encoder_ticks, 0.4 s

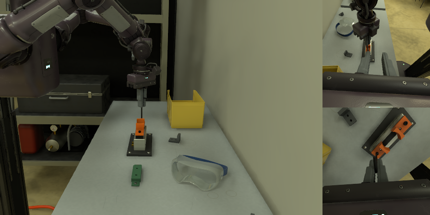R joints 125 3 -123 94 -57 32 -135, 469 19 153, 0 0 -100, -70 -71 0, 4. L joints -17 114 14 109 -19 67 -110, 442 206 311, -8 -86 -50, -100 9 0, 24. Torso joints 704. Base. Camera 505 -1014 460, 4 95 -30, 100 -3 2
3466,2080,649,3113,1403,2416,510,4,1860,3342,2208,3289,1836,2815,792,24,704,0,0,2048

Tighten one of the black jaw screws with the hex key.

3467,2083,650,3120,1403,2413,513,0,1860,3342,2208,3289,1836,2815,792,24,704,0,0,2048
